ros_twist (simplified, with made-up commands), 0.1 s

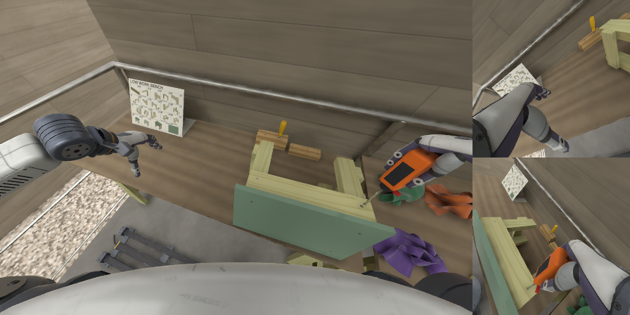R 330 -396 443, -4 16 -99, 97 26 0, 37, tips 12 17 128, 21 69 128, -2 69 134, -10 43 56, -22 41 51. L 444 292 348, 0 0 -100, -97 26 0, 96, tips 15 13 123, 21 -106 124, 4 -106 126, -12 -107 121, -28 -105 102. Base. Head 0 52. Camera 124 1 764, 62 0 -79, 0 -100 0

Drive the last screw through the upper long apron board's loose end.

right_twist: {linear: {x: 0.000, y: -0.005, z: -0.003}, angular: {x: 0.00, y: 0.00, z: 0.00}}
right_gripper: {position: 0.022}
right_thumb: {thumb_x: 0.000, thumb_y: 0.000, thumb_z: 0.000}
right_index: {index_x: 0.000, index_y: 0.000, index_z: 0.000}
right_middle: {middle_x: 0.000, middle_y: 0.000, middle_z: 0.000}
right_ring: {ring_x: 0.000, ring_y: 0.000, ring_z: 0.000}
right_little: {little_x: 0.000, little_y: 0.000, little_z: 0.000}
left_twist: {linear: {x: 0.000, y: 0.000, z: 0.000}, angular: {x: 0.00, y: 0.00, z: 0.00}}
left_gripper: {position: 0.096}
left_thumb: {thumb_x: 0.000, thumb_y: 0.000, thumb_z: 0.000}
left_index: {index_x: 0.000, index_y: 0.000, index_z: 0.000}
left_middle: {middle_x: 0.000, middle_y: 0.000, middle_z: 0.000}
left_ring: {ring_x: 0.000, ring_y: 0.000, ring_z: 0.000}
left_little: {little_x: 0.000, little_y: 0.000, little_z: 0.000}
cmd_vel: {linear: {x: 0.000, y: 0.000}, angular: {z: 0.00}}
head: {pan: 0.00, tilt: 0.00}
